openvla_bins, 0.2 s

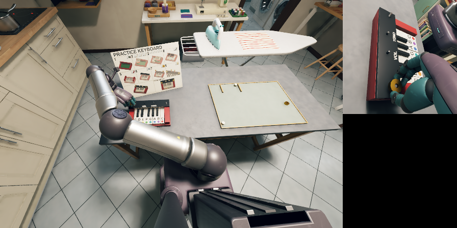R -255 -62 714, 0 51 86, 92 34 -20, 18, tips 16 31 124, 23 66 126, 6 62 124, -10 43 56, -22 42 51. Base. Head -4 60. Camera 666, 0 -50 -87

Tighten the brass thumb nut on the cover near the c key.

128 128 128 128 128 128 8 127 128 128 128 128 128 128 128 128 128 128 128 128 128 128 128 128 128 128 128
